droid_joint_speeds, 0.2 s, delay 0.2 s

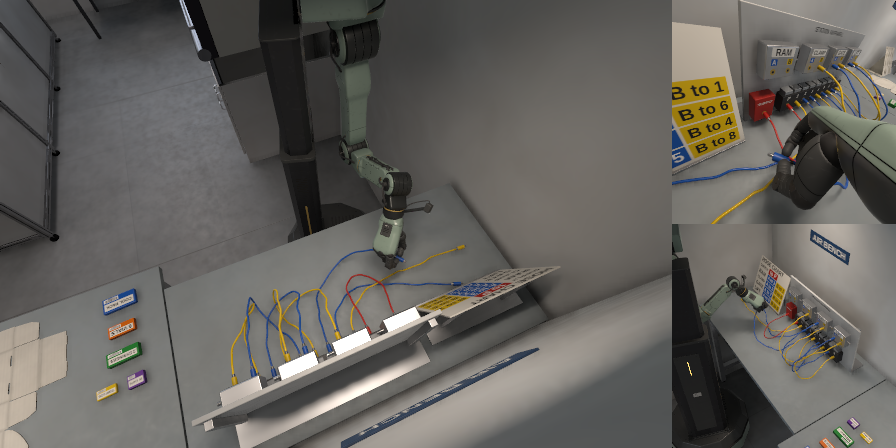R joints 74 -1 125 -18 -90 59, 180 -466 990, 31 -18 -93, -64 -77 -7, 0, tips 23 43 128, 24 69 131, 8 53 83, -13 50 74. Torso joints 739. Base. Camera -51 -854 1968, 4 48 -87, 99 -10 -1

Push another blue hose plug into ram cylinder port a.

[0.06, 0.57, -0.35, -0.37, -0.42, 0.25, 1.00, 0.001, 0.006, -0.002, 0.002, -0.012, -0.002, 0.000, 0.000, 0.000, 0.000, 0.000, 0.000, 0.000, 0.000, 0.000, 0.00]
